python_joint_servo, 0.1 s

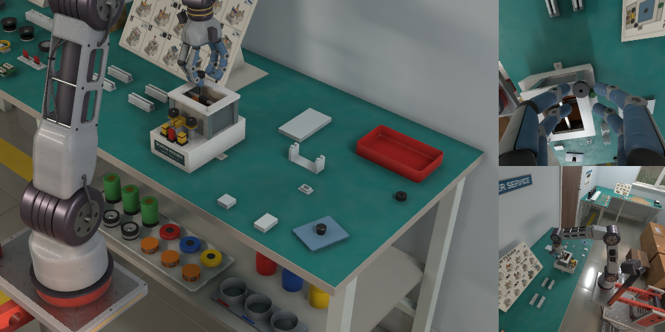R joints -10 13 96 -4 72 22, 812 72 153, -1 -7 -100, 98 -18 1, 34, tips 19 -25 147, 18 25 146, -18 25 147, -18 -25 147. Torso joints 156. Base. Camera -389 -1053 1100, 62 51 -59, 64 -76 2
arm.servo_j([-0.177, 0.235, 1.670, -0.070, 1.256, 0.385])
arm.gripper.move(0.034)
arm.move_thumb(0.019, -0.025, 0.147)
arm.move_index(0.018, 0.025, 0.146)
arm.move_middle(-0.018, 0.025, 0.147)
arm.move_ring(-0.018, -0.025, 0.147)
torso.move(0.156)
base.move(0.000, 0.000, 0.000)

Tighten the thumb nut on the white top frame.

arm.servo_j([-0.177, 0.232, 1.674, -0.073, 1.242, 0.194])
arm.move_middle(-0.018, 0.025, 0.146)
arm.move_ring(-0.018, -0.024, 0.146)
